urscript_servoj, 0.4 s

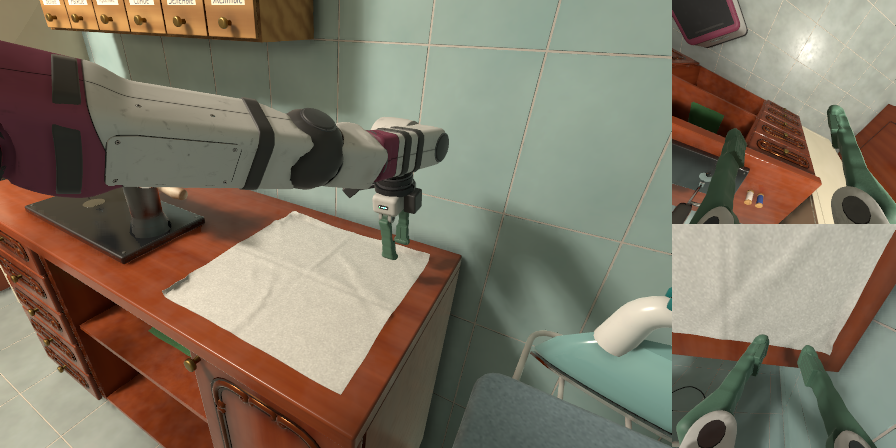R joints 21 71 24 -119 76 -97, 329 -673 84, 2 -13 -99, 68 -72 11, 38. L joints 54 46 54 -144 115 169, 532 383 208, 0 0 -100, 0 100 0, 100. Torso joints 750. Camera -233 -418 465, 85 -20 -49, -23 -97 1
servoj([0.3654, 1.2384, 0.4252, -2.0741, 1.3323, -1.6913]) # right
rq_move(157) # right
servoj([0.9505, 0.8094, 0.9359, -2.5182, 2.0086, 2.9504]) # left
rq_move(0) # left
set_torso([0.750])

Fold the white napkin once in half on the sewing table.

servoj([-0.1684, 1.3609, 0.9592, -1.6532, 1.3128, -1.4273]) # right
rq_move(149) # right
servoj([0.9518, 0.8095, 0.9297, -2.5193, 2.0052, 2.9468]) # left
